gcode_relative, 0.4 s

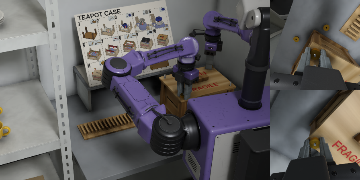R 663 -175 173, 0 0 -100, -86 51 0, 24. L 474 20 171, 0 0 -100, 88 47 0, 24. Base. Camera -871 629 1133, 80 -24 -54, -28 -96 1

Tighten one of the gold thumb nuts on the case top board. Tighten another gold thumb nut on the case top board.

T1 G91 G1 X-0.7 Y0.1 Z-0.2 A0.1 B-0.3 C-0.1 S39.4
T2 G91 G1 X0.1 Y0.0 Z0.0 A-0.2 B0.3 C-0.1 S39.3
